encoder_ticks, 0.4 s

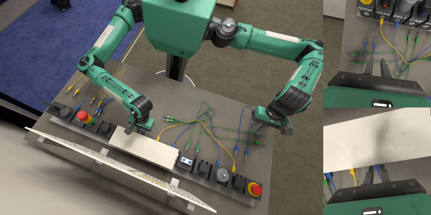R joints 77 12 -76 87 63 -96 70, 640 33 84, 25 1 -97, 0 -100 0, 21. L joints 68 94 -55 117 90 -85 24, 466 519 187, 28 0 -96, 0 -100 0, 21. Torso joints 565. Base. Camera 784 187 819, -38 -13 -91, -37 93 2
2927,2180,1187,3040,2762,959,2849,21,2817,3115,1421,3382,3077,1075,2325,21,565,0,0,2048

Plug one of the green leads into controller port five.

2967,2132,1173,3059,2793,882,3110,21,2817,3116,1421,3381,3077,1075,2324,21,565,0,0,2048
